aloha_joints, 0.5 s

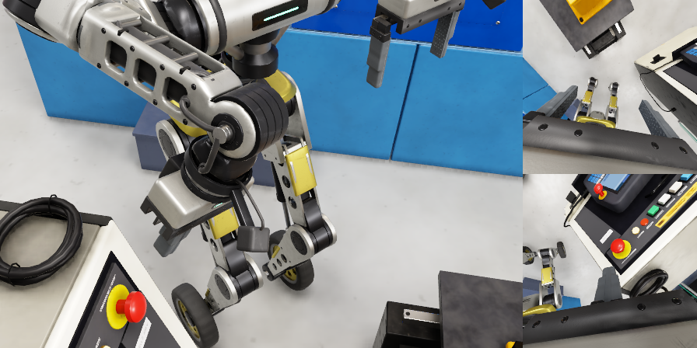R joints -34 143 31 81 117 -104 5, 428 -395 1138, -25 -38 -89, 24 -91 32, 0. L joints 120 6 -76 69 -66 115 -108, 404 -4 1222, 0 0 -100, 0 -100 0, 110. Torso joints 397. Camera 814 -539 1676, -56 40 -72, 57 82 1
[2.091, 0.109, -1.329, 1.207, -1.153, 2.003, -1.885, 1.00, -0.591, 2.502, 0.534, 1.410, 2.046, -1.818, 0.095, 0.00, 0.397]

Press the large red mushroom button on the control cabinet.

[2.091, 0.109, -1.329, 1.207, -1.152, 2.003, -1.885, 1.00, -0.876, 2.561, 0.664, 1.297, 1.797, -1.900, 0.030, 0.00, 0.397]
